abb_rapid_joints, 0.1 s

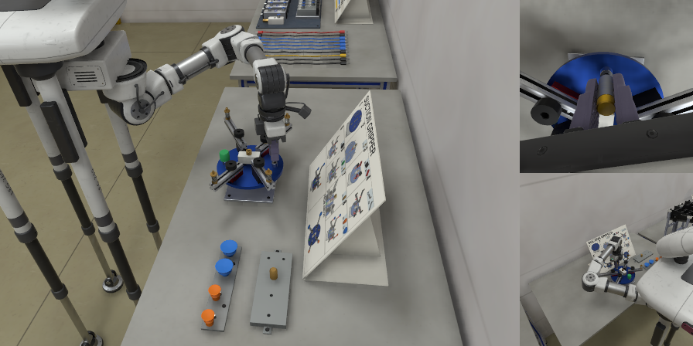R joints -42 101 78 116 75 96 93, 643 -130 122, 0 0 -100, 18 -98 0, 17. Torso joints 592. Base. Camera 661 -1060 820, -5 77 -63, 100 2 -5
MoveAbsJ [-41.8,101.3,77.8,116.2,74.5,95.8,93.0], vmax, fine, tool0;
g_MoveTo 16.9;
Set_torso [591.7];
Set_base [0.0,0.0,0.0];

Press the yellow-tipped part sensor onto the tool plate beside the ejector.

MoveAbsJ [-41.7,101.2,78.0,116.4,74.7,95.6,92.8], vmax, fine, tool0;
g_MoveTo 0.4;
Set_base [0.1,0.1,0.0];
